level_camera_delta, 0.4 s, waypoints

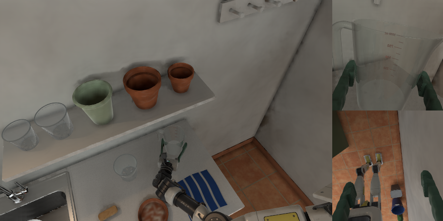R 834 678 778, 7 99 -15, 91 0 42, 124. L -2 1049 628, 25 14 96, 97 0 -25, 115. Camera 1148, -3 77 64, 100 5 0

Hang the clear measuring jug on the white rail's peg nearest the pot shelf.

R501500500 L621470557499473510490
